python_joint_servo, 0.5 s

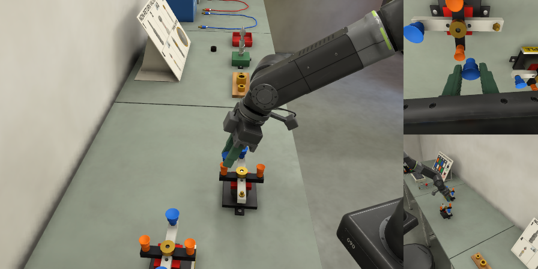R joints 32 22 104 8 34 -21, 414 -275 1004, 33 -11 -94, 29 96 -1, 28. Torso joints 480. Base. Camera 656 263 1522, -25 -75 -61, -95 31 0
arm.servo_j([0.556, 0.390, 1.823, 0.145, 0.586, -0.366])
arm.gripper.move(0.028)
torso.move(0.480)
base.move(0.000, 0.000, 0.000)

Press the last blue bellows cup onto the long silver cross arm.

arm.servo_j([0.410, 0.357, 2.010, 0.002, 0.424, -0.016])
arm.gripper.move(0.000)
